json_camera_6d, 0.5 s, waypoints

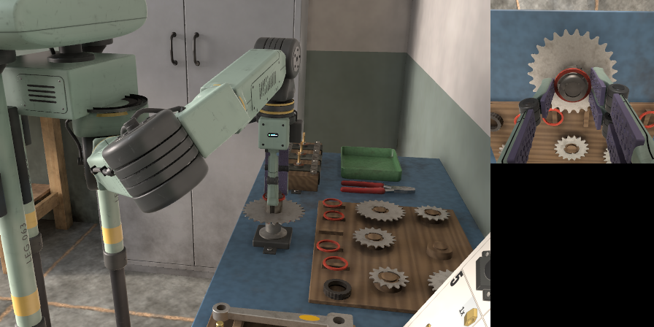R 55 51 934, 0 94 34, 17 -33 93, 40. Base. Camera 459, 0 -94 -34
{"arm": {"position": [0.055, 0.051, 0.934], "rotation": [-0.985, -0.056, 0.162, 0.171, -0.335, 0.927], "gripper": 0.040}, "base": [0.000, 0.000, 0.000]}

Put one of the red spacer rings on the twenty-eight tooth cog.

{"arm": {"position": [0.055, 0.061, 0.938], "rotation": [-0.985, -0.056, 0.162, 0.171, -0.335, 0.927], "gripper": 0.035}, "base": [0.000, 0.000, 0.000]}
